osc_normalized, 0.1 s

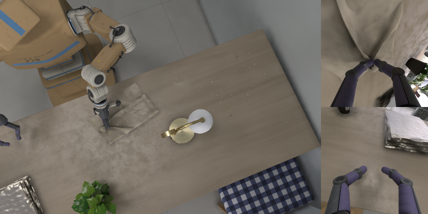R 504 -214 870, 67 2 -74, 17 -98 12, 34, tips 0 -26 146, 0 25 147. L 580 176 782, 52 -22 -83, 86 14 50, 0, tips 0 7 147, 0 -9 148. Camera 772 382 1937, -16 6 -99, 36 93 0

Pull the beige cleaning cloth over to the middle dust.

[0.000, 0.000, 0.000, 0.000, 0.000, 0.000, 0.46, 0.000, 0.000, 0.000, 0.000, 0.000, 0.000, 0.000, 0.000, 0.000, 0.000, 0.000, 0.000, 1.00, 0.000, 0.000, 0.000, 0.000, 0.000, 0.000]
